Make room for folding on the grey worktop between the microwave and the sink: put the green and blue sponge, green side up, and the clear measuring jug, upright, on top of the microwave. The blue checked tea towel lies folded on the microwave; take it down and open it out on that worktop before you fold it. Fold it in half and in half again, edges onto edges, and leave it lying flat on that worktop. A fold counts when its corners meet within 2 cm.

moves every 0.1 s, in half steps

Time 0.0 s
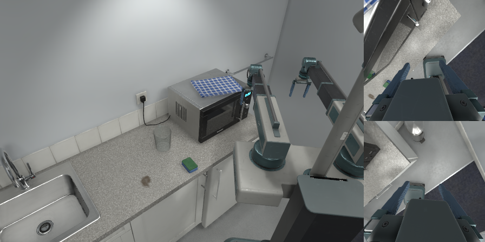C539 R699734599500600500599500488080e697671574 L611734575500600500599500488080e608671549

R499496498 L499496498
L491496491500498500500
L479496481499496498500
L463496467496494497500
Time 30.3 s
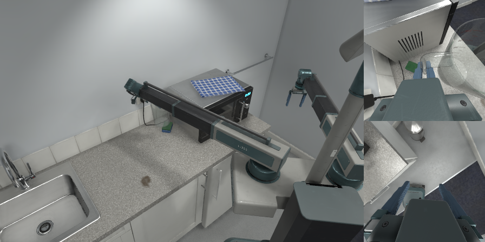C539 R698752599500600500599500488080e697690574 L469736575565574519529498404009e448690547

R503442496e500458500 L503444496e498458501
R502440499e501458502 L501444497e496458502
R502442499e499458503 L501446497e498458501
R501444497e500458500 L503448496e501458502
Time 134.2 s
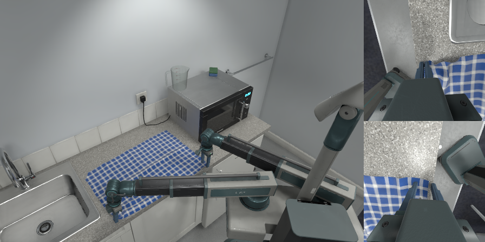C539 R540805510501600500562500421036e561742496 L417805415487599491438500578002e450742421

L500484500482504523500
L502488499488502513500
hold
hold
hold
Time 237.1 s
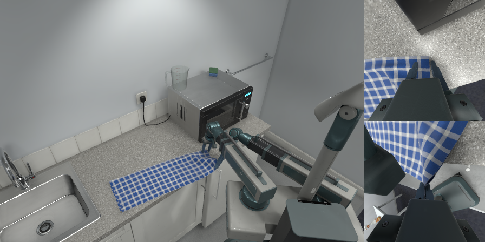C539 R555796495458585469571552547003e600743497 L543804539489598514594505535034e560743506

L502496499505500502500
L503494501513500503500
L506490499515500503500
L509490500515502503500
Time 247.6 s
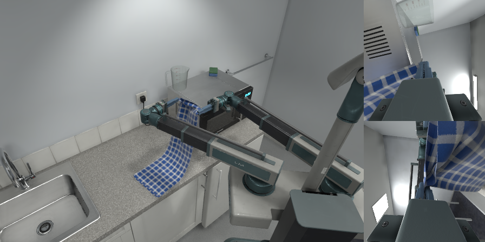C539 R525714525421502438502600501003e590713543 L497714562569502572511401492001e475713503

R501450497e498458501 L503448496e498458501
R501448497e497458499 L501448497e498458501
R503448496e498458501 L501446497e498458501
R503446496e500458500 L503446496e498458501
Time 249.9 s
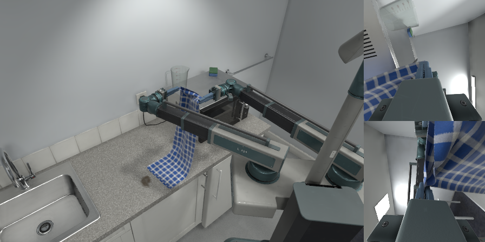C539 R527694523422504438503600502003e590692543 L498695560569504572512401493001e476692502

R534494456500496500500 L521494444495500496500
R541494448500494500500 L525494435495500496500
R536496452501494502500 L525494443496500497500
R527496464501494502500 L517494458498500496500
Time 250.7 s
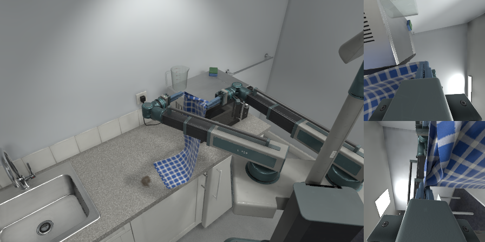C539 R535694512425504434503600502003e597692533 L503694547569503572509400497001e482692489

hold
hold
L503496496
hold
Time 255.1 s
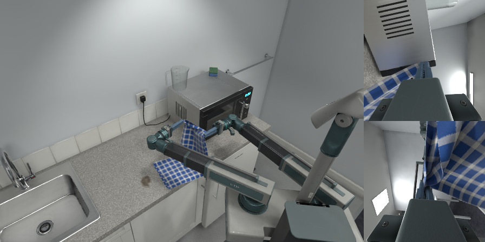C539 R535746514423493436495600496003e598750534 L505745550569491572501401486001e483750491

R506434524483506524500 L515424530528500481500
R507434532483508524500 L518424540528498479500
R509440545485508523500 L517430552525498478500
R511446553489506522500 L517438556522500482500
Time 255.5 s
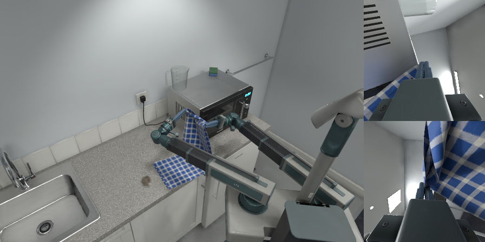C539 R537734523423473442478596485003e599750538 L508730560566467568487406467001e487750501

R508460547493504517500 L512454550516500487500
R506472533495504512500 L508468534509500491500
R505482515 L505480515504500495500
hold
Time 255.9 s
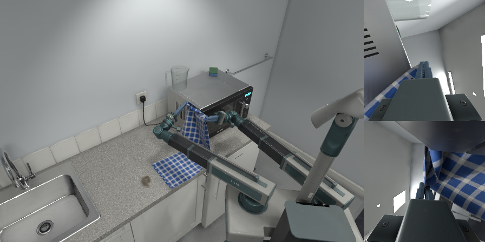C539 R537729530424466445471594482003e599750543 L509725567564459566482410461001e489750510

R503494496501500502500
L503494496500498500500
hold
L503496496500500500500
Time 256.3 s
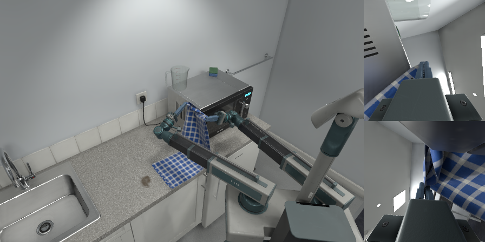C539 R537729530424466445470594483003e599750543 L509725567563459566482410461001e490750510

hold
hold
hold
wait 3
R509504495501498497500 L508502494497500504500
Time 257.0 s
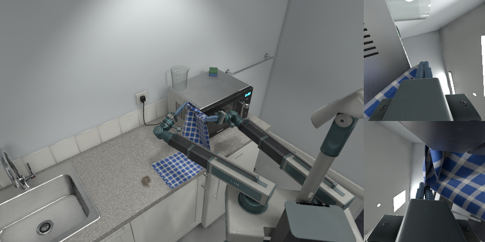C539 R537729530424466445471594483003e599750543 L509725567563459566482409461001e490750510

R518514491503498492500 L515514490495498507500
R529526485504496487500 L526526485490498512500
R535536480507492483500 L535536480488496515500
R537540479508492480500 L536542477487496518500
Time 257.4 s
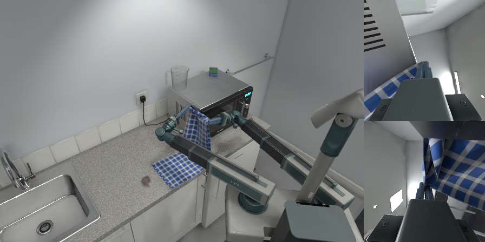C539 R543735527423475441480597485003e604750543 L514731564565469570490406468001e494750505

R534540478508492480500 L530542476487496518500
R517534471508494485500 L513536469488496515500
R494526462507496487500 L493528461490496512500
R471520447504496491500 L468520447493494508500
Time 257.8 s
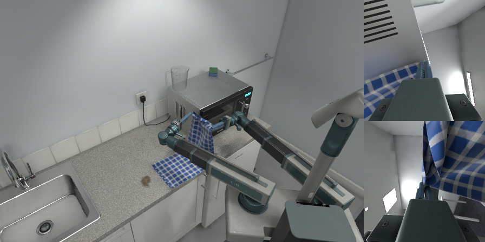C539 R546743521424488437493599490003e607750540 L517740558565483574502403476001e497750497

R454516436505498493500 L450518433492494506500
R443518428507500492500 L441520424491494509500
R439522425509500491500 L436526423492492511500
R439534428512500487500 L435536425488492515500
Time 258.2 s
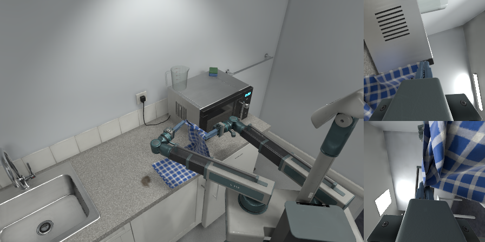C539 R536747509424494435498600494003e597750527 L506744544562490578508402482001e488750481

R439544433514500484500 L435546430485492519500
R439552437517502480500 L436554436484492522500
R438558440518502477500 L435560439481492525500
R442562444519500477500 L440564443480492526500
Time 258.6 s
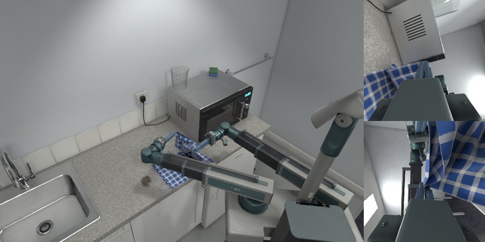C539 R520759492424513436513599506003e585750514 L489757528556511582525403496001e478750468

R448564450521500476500 L446568447476494523500
R455566456520500474500 L454570454472498521500
R462568461522500473500 L458570461470500520500
R465568466522500473500 L462570465470502520500
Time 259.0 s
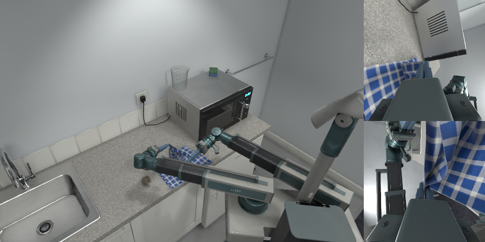C539 R509774482429537440531593521003e573750504 L478773517550536579540410515001e471750461

R466566468522500473500 L465568466467502519500
R469564471522500473500 L468566469469502518500
R474558475522500473500 L470560473469504518500
R478552480521500476500 L477552478472506516500
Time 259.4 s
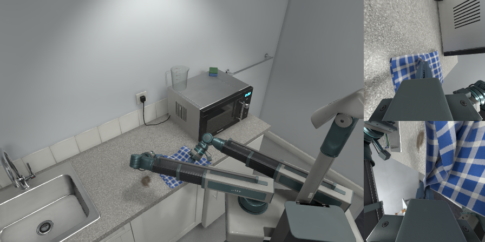C539 R502788476439560448548580536003e561750495 L470788510546560566552422534001e466750462

R483542484519500479500 L482542482476506515500
R489530488514500484500 L488530486480504510500
R495518491508500489500 L494518492488502506500
R500506496504500494500 L498506496494502505500
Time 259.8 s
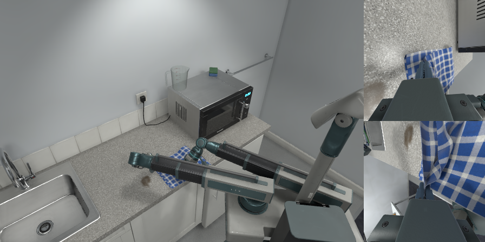C539 R499795473447572455557569544003e554750489 L467795507543572555559432543001e465750466

hold
hold
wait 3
R506490504497500504500 L506488504504498498500
R511478508494500510500 L512478510511498495500
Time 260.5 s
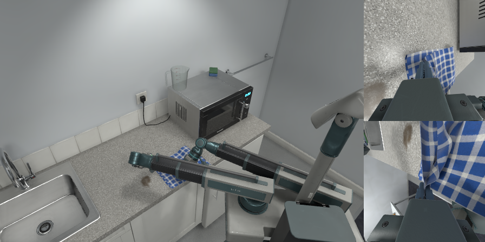C539 R499795473447572455557570543003e555750490 L467795508543571556559432542001e465750466

R516464514488500515500 L519464515518498491500
R523452518483500520500 L523452519523496488500
R527442522481500525500 L528442524529496485500
R531434525478500527500 L532432527529496483500
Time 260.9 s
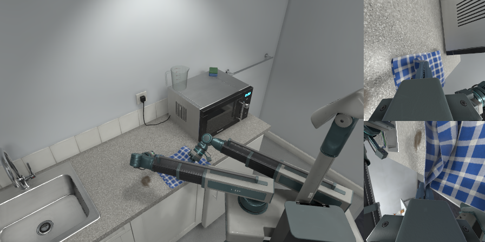C539 R503788476439560448548580536003e564750497 L471788511546560566553422533001e467750463

R531428525476500528500 L533428526531496482500
R529424526476500528500 L533424526531496482500
R530424527478500527500 L532422528530498480500
R533424530478500527500 L534420532529500478500
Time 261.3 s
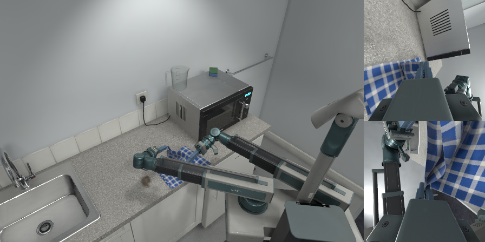C539 R510771483428533439528594519003e574750506 L479771518551533579539409512001e471750462

R534422532478500527500 L538420535527502477500
R535422534478500527500 L539420536526504476500
R535422534480500526500 L538418539525506474500
R536422535480500526500 L537416537525506474500
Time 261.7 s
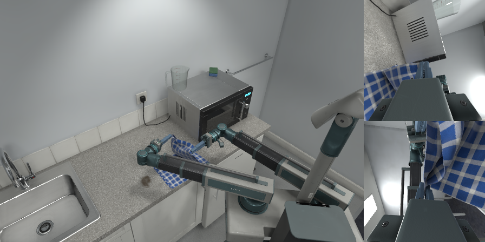C539 R517755491424508436509600502003e583750514 L487755527557507582522403493001e475750467

R536422535478500527500 L539416536526506476500
R537420537478500527500 L539416536528506475500
R538422539480500526500 L538418539526506476500
R541424540480500526500 L541418542526506476500
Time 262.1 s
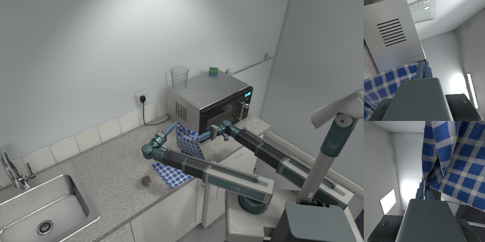C539 R525739500425483436489598486003e589750521 L495738536560480578503404473001e481750477

R541424542480500526500 L545420544526506476500
R545424544478500527500 L550420549528506475500
R548428550478500527500 L554422553528506477500
R548432550480500526500 L554426553527504477500
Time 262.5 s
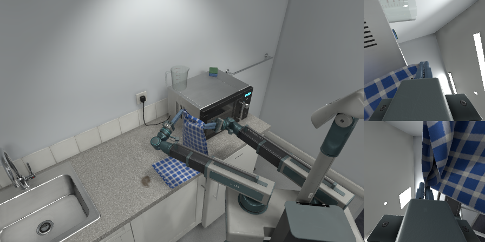C539 R533726509429462441473592472003e594750528 L504723546558457569486411456001e491750491

R546436546481500523500 L550434549525504478500
R543444541482500523500 L544442543523504479500
R533456530486500516500 L534456532517502485500
R522470520490500512500 L524470521511500490500
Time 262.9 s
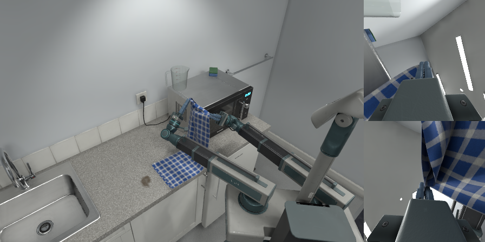C539 R543714520438441448458581459003e597750532 L514710557551436557471424441001e502750505

R511482508 L513482507506500495500
L504492500
hold
R503496496500500500500
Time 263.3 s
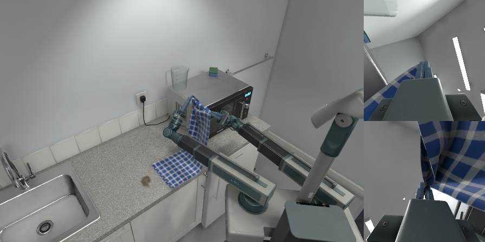C539 R544712521440439449455579458003e597750533 L516709559549433556469427439001e504750507

hold
hold
hold
hold
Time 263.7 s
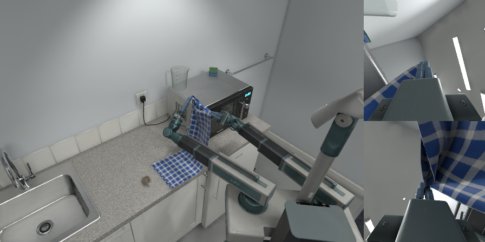C539 R544712521439439449456579458003e597750533 L516709559549433556469427440001e504750507

hold
hold
hold
hold
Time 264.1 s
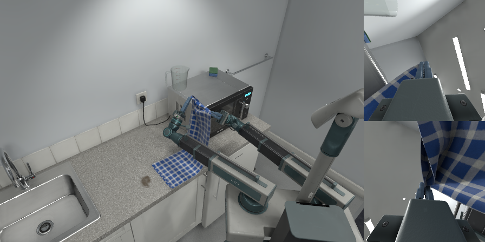C539 R544712521439439449456579458003e597750533 L516709559549433556469427440001e504750507

hold
hold
hold
hold
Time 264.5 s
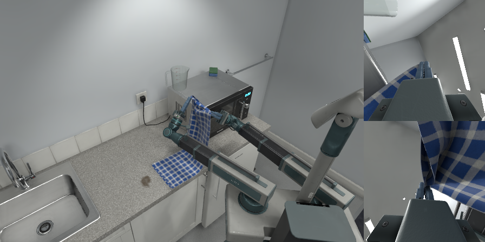C539 R544712521439439449456579458003e597750533 L516709559549433556469427440001e504750507

hold
R504500498502500499500 L504500500499498503500
R508506498503500496500 L509506500496496506500
R513514498505500493500 L513514500494494510500
R515520499509500491500 L516520501490490512500
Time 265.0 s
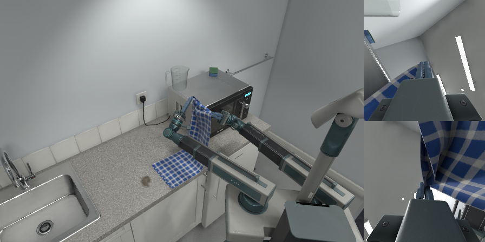C539 R545714522437442448458581460003e599750534 L517711559550437559474424441001e505750505

R519526502510500488500 L519526502489486514500
R520532503512500485500 L521532501488486515500
R521536501514500484500 L521536501484488517500
R521538501514500484500 L521540501484488517500
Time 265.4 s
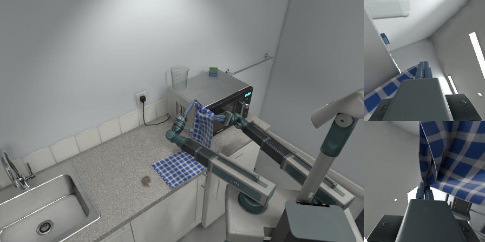C539 R548720522433452444466588466003e605750537 L520717560550447568486417446001e509750500

R520542499516500483500 L520544499482492518500
R519544497515500481500 L519546497481496516500
R516542496513500482500 L514544497480498514500
R512540494514498484500 L511540495481500512500
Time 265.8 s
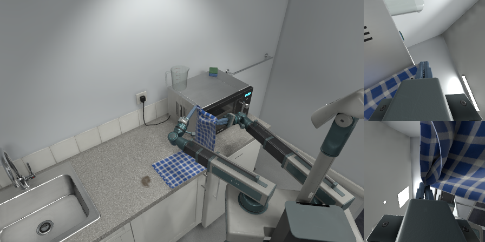C539 R552731523427469439479595477003e611750539 L524729560553465578501409459001e511750495

R502534490512498487500 L501534488485502510500
R490528485511500490500 L488528481488502506500
R477526473509500491500 L474524471487504505500
R468524464508500489500 L463524463487506505500
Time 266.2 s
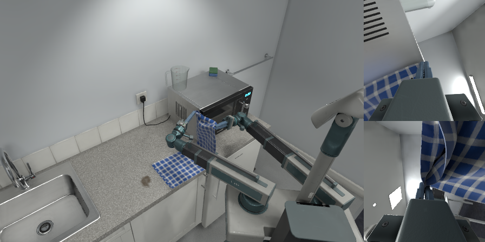C539 R550738520425480437487598485003e610750538 L522736556556477580505405469001e507750491

R459524458508500489500 L455524456487506505500
R453524457509500491500 L451522453488506504500
R452522455509500491500 L449520452489504505500
R451524453509500491500 L448522450489504505500
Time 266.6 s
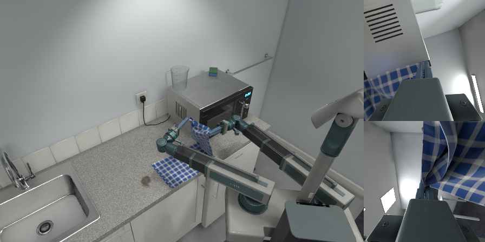C539 R540744510424489435494599490003e602750530 L510741547559486579507403477001e495750484

R451526453508502489500 L450526449488502508500
R452528455510502488500 L449530452489500510500
R454534454512500487500 L450534454488498513500
R453538457512500485500 L452538455488496515500
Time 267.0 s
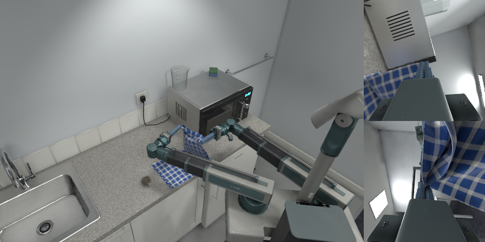C539 R529750500424500435502600498003e593750522 L499749536560497580514402486001e485750475

R453540457512500485500 L454542454487494518500
R456542457512500485500 L452544455487492518500
R459544458514500484500 L453546457485494519500
R459546460514500484500 L457546459485496519500
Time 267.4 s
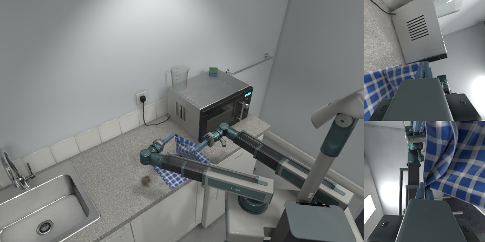C539 R519760491425516436514599507003e584750513 L488759526555513582527404497001e478750466

R461548464515500481500 L461548464482496518500
R465548466515500481500 L465550466480498517500
R469550471517500480500 L468552469479500515500
R472552472517500480500 L470552473476500515500
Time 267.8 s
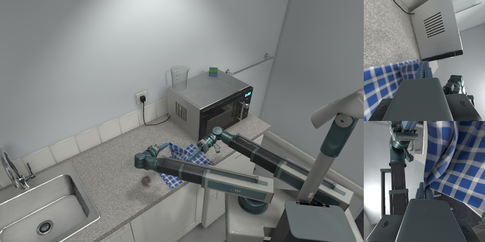C539 R510771483428533439528594519003e575750506 L479770518551532580539409511001e472750462

R474550475517500480500 L473552473476500515500
R475548477517500480500 L473550473476502515500
R479542477515500481500 L477544476477502512500
R481536480514500484500 L481536480480500510500
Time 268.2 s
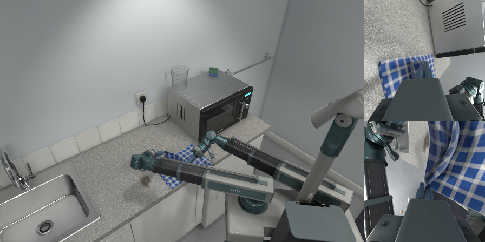C539 R505782478434550444541586530003e567750499 L473782513548550572547416526001e468750461

R486526487510500488500 L486526485487500509500
R493516490507500492500 L490516489490500507500
L497506495
hold
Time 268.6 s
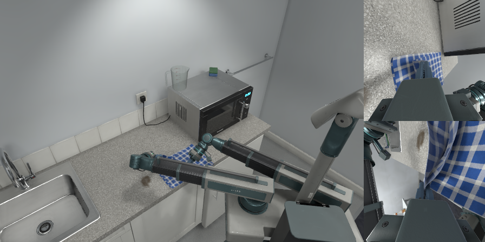C539 R502786476438557447546582534003e563750496 L471786510546557568551420533001e467750461

hold
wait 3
L501496502
R500498500
hold
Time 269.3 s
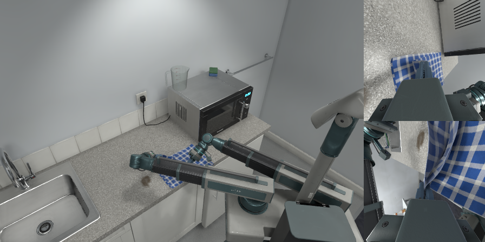C539 R502786476438557447546582534003e563750496 L471786511546557568551420533001e467750461

R502498499
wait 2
R504490503499500503500 L505490504502500499500
R504482507496500506500 L507482510505500497500
R505472511491500509500 L513472516511500495500
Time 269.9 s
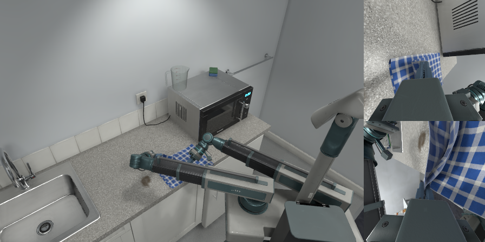C539 R502785477436555446544583533003e564750497 L471785512546555569550419531001e467750462

R506464512488500513500 L514464520514500493500
R505458515488500515500 L515460521515500490500
R506454517487500518500 L515456524517498489500
R504452516487500518500 L512454523518498491500
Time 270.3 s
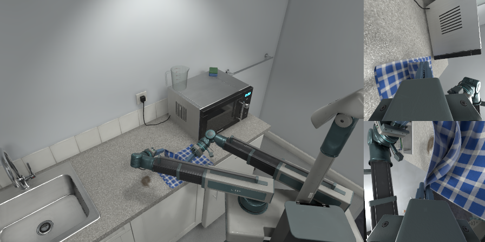C539 R503777480431542441535590525003e567750502 L474777517549543576544413521001e468750463

R501452515486500516500 L509454522518498491500
R499452516486500516500 L506454520518498491500
R498454514488500515500 L503456519518500491500
R498464510490500512500 L503464514514500493500
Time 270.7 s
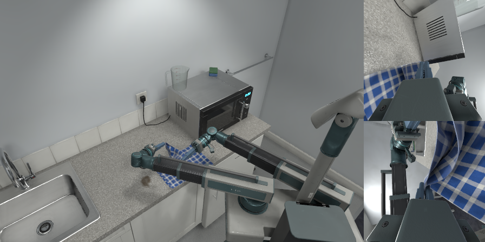C539 R503768484427528438524596515003e569750507 L475769522551529581538408509001e468750464

R499474507493500508500 L502472508509498495500
R501484502 L502482504505498497500
R502492499499500503500
hold
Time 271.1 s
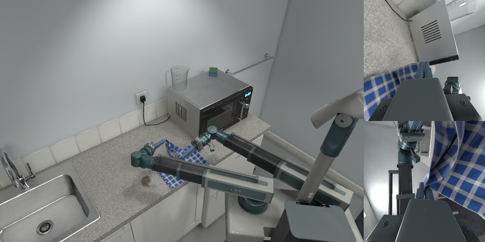C539 R503765485426523437520597512003e569750509 L475765523551524583535407505001e467750464

hold
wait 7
R509490504499500503500 L511490503502502499500
R519482511496500505500 L519482511504502495500
R531474520493500508500 L531472520506504490500
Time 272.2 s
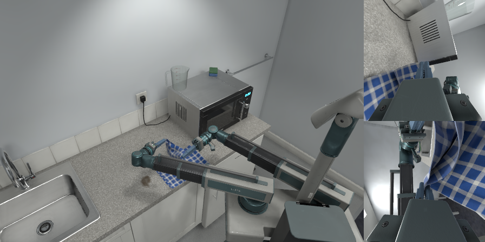C539 R504763486425521437518598511003e571750510 L477764524552522582534406503001e469750465

R540466527492500511500 L540464527509504487500
R548460532489500514500 L548458532511506486500
R553456534488500515500 L554452535514506484500
R555454537488500515500 L555450537514504484500
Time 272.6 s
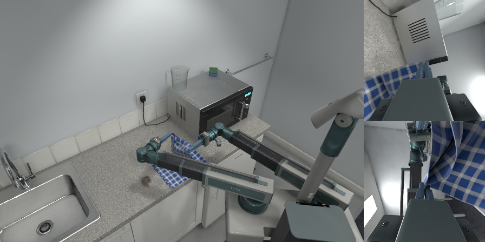C539 R512757492424511436511599504003e580750516 L485758531557511581525403496001e475750472

R555452537488500515500 L555450537514504484500
R555452537486500516500 L555448537514504484500
R554452535486500516500 L554450535515504486500
R555452537488500515500 L554450535515504486500
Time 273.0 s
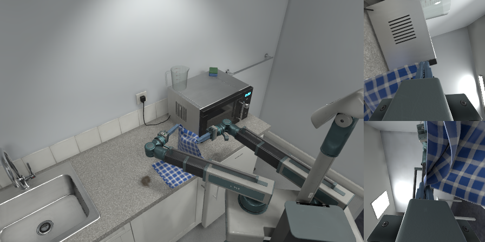C539 R526747502424494436498600493003e590750523 L498746540560494580511402484001e484750479

R555454537489500517500 L553452538515502486500
R555456537488500515500 L555456537514500488500
R558460538489500514500 L557458536515498490500
R558466540490500512500 L558464538515496495500
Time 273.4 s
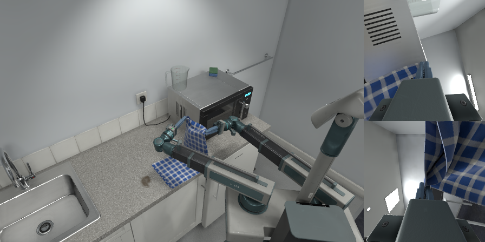C539 R538738511425481437488598485003e600750530 L510738549559479578502404473001e495750487

R558474540493500508500 L558474540513494498500
R560484539496498506500 L558484538507492501500
R557492536 L556492534504492503500
R543500527500500500500 L544498525502494504500
